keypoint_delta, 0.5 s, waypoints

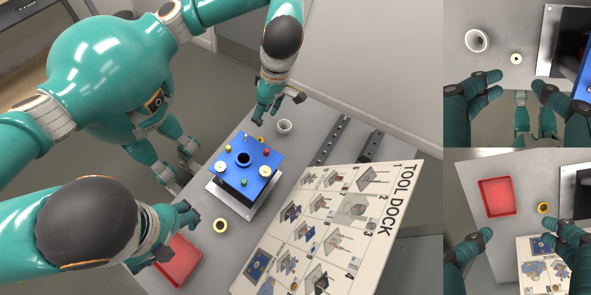R -116 407 27, 1 100 0, 69 -1 73, 62, tips 0 -40 145, 12 39 146, -12 39 146. L 96 475 349, 0 100 0, -61 0 -79, 36, tips 0 27 145, 12 -26 146, -12 -26 146. Base. Camera 634, -5 88 47, 100 6 0

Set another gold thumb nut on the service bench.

R500500500497500497503500503t500500500i500501500m500501500 L491445423499500496504500503t500501500i500499500m500499500 B500500500
